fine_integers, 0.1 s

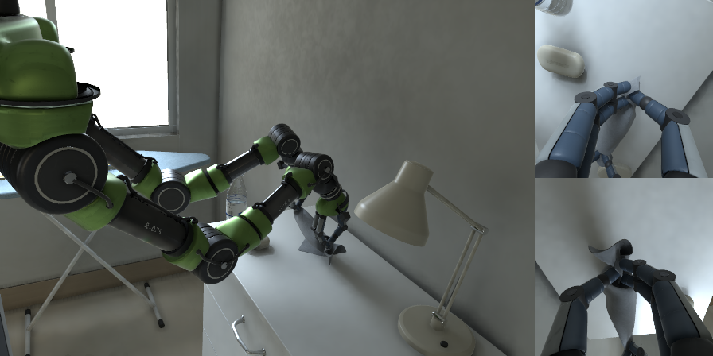R 726 -57 1044, -1 0 -100, -100 7 1, 0, tips 0 -14 144, 12 2 146, -12 2 145. L 733 132 1060, 0 0 -100, 98 19 0, 0, tips 0 16 144, 12 1 145, -12 2 145. Camera 90 -843 1633, 45 81 -39, 89 -45 8
72611,-5738,104392,21345,-23009,-90,0,0,-1438,14429,1151,223,14551,-1152,172,14538,73328,13189,105970,-19925,-24225,24,0,0,1584,14387,1152,82,14455,-1151,190,14537

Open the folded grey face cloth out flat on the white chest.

69939,-5714,102107,21540,-22815,-99,50,0,-1011,14236,1151,-163,14368,-1152,-208,14365,72698,13088,103781,-19962,-24211,12,0,0,1260,14271,1152,215,14395,-1151,547,14365
